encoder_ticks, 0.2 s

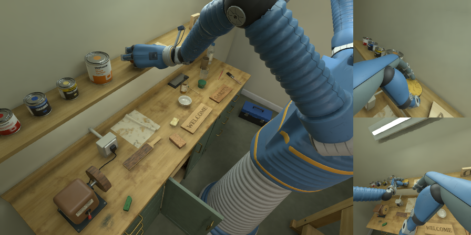R joints 138 57 73 133 92 46 -73, 515 -50 1657, -3 73 -68, 99 -5 -10, 154, tips 26 -17 196, 37 167 199, 7 168 200, -22 168 194. L joints 131 13 23 103 36 47 17, 896 194 1451, 69 -40 -60, -56 -82 -9, 73, tips 27 -25 198, 41 -116 199, 11 -132 200, -19 -69 90. Torso joints 630. Camera 253 860 2016, 32 -59 -74, -81 -58 12
3613,2695,2881,3557,3099,2575,1213,154,26,-17,196,37,167,199,7,168,200,-22,168,194,3539,2191,2314,3222,2458,2587,2243,73,27,-25,198,41,-116,199,11,-132,200,-19,-69,90,630

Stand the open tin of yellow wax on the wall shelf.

3614,2697,2882,3560,3100,2575,1214,154,26,-17,196,37,167,199,7,168,200,-22,168,194,3490,2176,2317,3155,2446,2576,2247,59,25,-42,196,41,-116,199,11,-115,197,-19,-69,89,630
